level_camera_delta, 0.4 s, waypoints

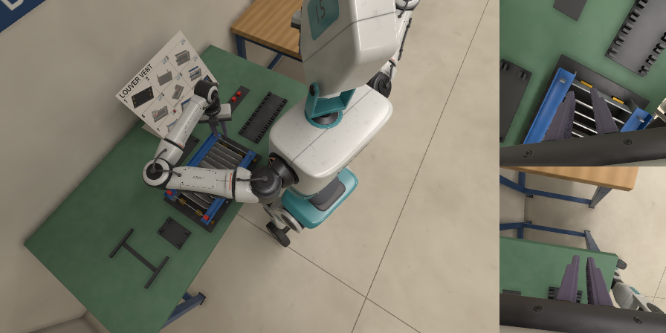R 193 774 893, 1 100 0, 85 -1 -53, 13. L -184 826 501, 0 100 -2, 100 0 6, 28. Base. Camera 929, -7 92 38, 100 7 0

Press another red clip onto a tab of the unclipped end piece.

R500500500500500500500 L519517647501545500500 B500500500
